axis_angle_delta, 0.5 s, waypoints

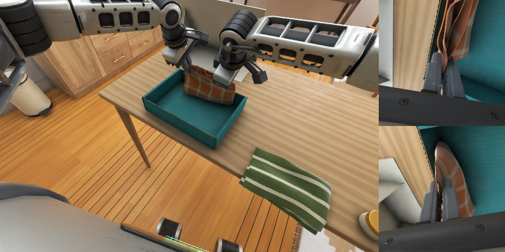R 560 34 119, 40 2 -92, -88 28 -38, 4. L 607 177 118, 34 -17 -92, -88 29 -38, 5. Base. Head 17 53. Camera 111 22 461, 58 18 -80, 29 -96 0

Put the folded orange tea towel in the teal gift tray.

right position: -6.2 1.9 -5.2; rotation: -0.33 -0.94 -0.05 5.0; gripper: 0.2
left position: -6.2 2.1 -5.2; rotation: -0.32 -0.95 -0.01 4.7; gripper: 0.4
base: 0.0 0.0 0.0
